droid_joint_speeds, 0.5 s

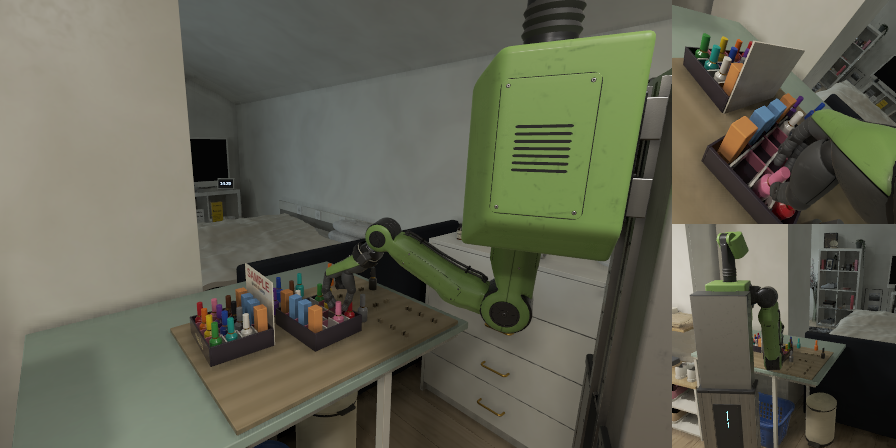R joints -4 4 123 -81 7, 447 -177 916, 3 1 -100, 100 -9 3, 20, tips 15 30 124, 24 64 125, 7 65 125, -10 41 60. Torso joints 794. Base. Camera 41 558 1310, 48 -85 -22, -87 -49 0

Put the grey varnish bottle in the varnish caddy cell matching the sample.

[0.00, 0.04, 0.07, -0.05, 0.19, 0.78, 0.000, -0.003, 0.000, 0.000, 0.000, 0.000, 0.000, 0.000, 0.000, 0.000, 0.000, 0.006, 0.000, 0.000, 0.000, 0.000]
